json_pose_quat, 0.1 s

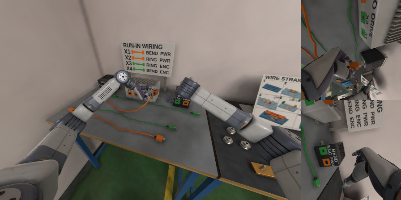R 704 -62 179, 51 -50 -70, 84 46 28, 72, tips 15 -12 123, 15 106 124, 6 43 74, -10 40 66, -21 39 60. L 670 153 161, 43 -90 -8, 4 -7 100, 7, tips 15 -32 124, 15 -65 125, 7 -45 63, -10 -43 56, -22 -42 51. Base. Head 16 36. Camera 134 24 498, 78 22 -59, 28 -96 0
{"right": {"position": [0.704, -0.062, 0.179], "rotation": [0.380, 0.514, 0.766, -0.072], "gripper": 0.072, "thumb": [0.015, -0.012, 0.123], "index": [0.015, 0.106, 0.124], "middle": [0.006, 0.043, 0.074], "ring": [-0.010, 0.040, 0.066], "little": [-0.021, 0.039, 0.060]}, "left": {"position": [0.670, 0.153, 0.161], "rotation": [0.661, 0.717, 0.164, 0.151], "gripper": 0.007, "thumb": [0.015, -0.032, 0.124], "index": [0.015, -0.065, 0.125], "middle": [0.007, -0.045, 0.063], "ring": [-0.010, -0.043, 0.056], "little": [-0.022, -0.042, 0.051]}, "base": [0.000, 0.000, 0.000], "head": [0.281, 0.629]}

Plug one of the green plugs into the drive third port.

{"right": {"position": [0.690, -0.085, 0.165], "rotation": [0.339, 0.579, 0.731, -0.126], "gripper": 0.071, "index": [0.016, 0.106, 0.124], "ring": [-0.010, 0.040, 0.067], "little": [-0.022, 0.039, 0.060]}, "left": {"rotation": [0.660, 0.717, 0.165, 0.151], "gripper": 0.000, "thumb": [0.021, -0.068, 0.106], "index": [0.022, -0.029, 0.107]}}
